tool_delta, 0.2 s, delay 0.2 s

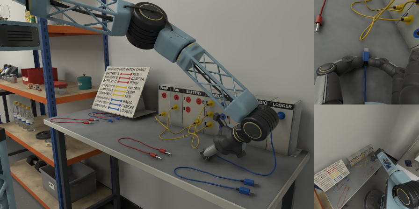R 204 401 875, -32 64 70, 82 -17 54, 10, tips 0 -19 157, 30 119 162, 0 14 159, -30 122 160. Base. Camera 412, 0 24 97, 100 1 0

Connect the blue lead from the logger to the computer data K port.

R503501498500500500490t500521487i500490506m500470479r500487510 B500500500
